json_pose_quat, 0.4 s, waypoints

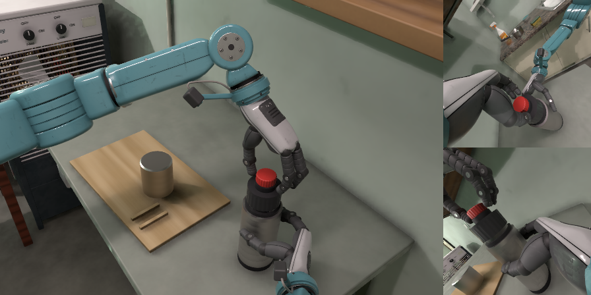R 621 47 104, 1 98 -17, 100 -1 1, 64, tips 15 9 124, 21 88 126, 4 88 125. L 622 48 219, 0 0 -100, -19 98 0, 46, tips 15 -15 124, 21 -76 125, 4 -76 125. Camera 217 -274 673, 54 58 -61, 75 -65 4
{"right": {"position": [0.621, 0.047, 0.104], "rotation": [0.450, -0.543, -0.540, -0.459], "gripper": 0.064, "thumb": [0.015, 0.009, 0.124], "index": [0.021, 0.088, 0.126], "middle": [0.004, 0.088, 0.125]}, "left": {"position": [0.622, 0.048, 0.219], "rotation": [0.001, -0.094, 0.996, 0.000], "gripper": 0.046, "thumb": [0.015, -0.015, 0.124], "index": [0.021, -0.076, 0.125], "middle": [0.004, -0.076, 0.125]}}

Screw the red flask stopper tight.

{"right": {"gripper": 0.050, "thumb": [0.018, 0.046, 0.116], "index": [0.020, 0.064, 0.123], "middle": [0.005, 0.074, 0.123]}, "left": {"position": [0.623, 0.049, 0.218], "rotation": [-0.003, -0.299, 0.954, 0.001], "gripper": 0.045, "thumb": [0.015, -0.017, 0.124]}}
